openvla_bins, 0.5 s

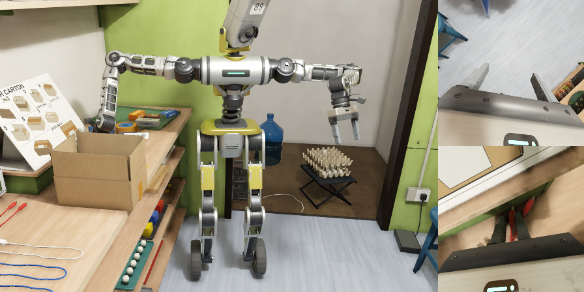R -587 39 1604, -59 64 49, 34 -35 87, 21. L 489 -27 1384, 18 98 0, -88 17 -45, 90. Base. Camera 675, 1 -92 -38

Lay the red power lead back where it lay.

127 128 128 128 128 128 44 128 128 128 128 128 128 209 128 128 128
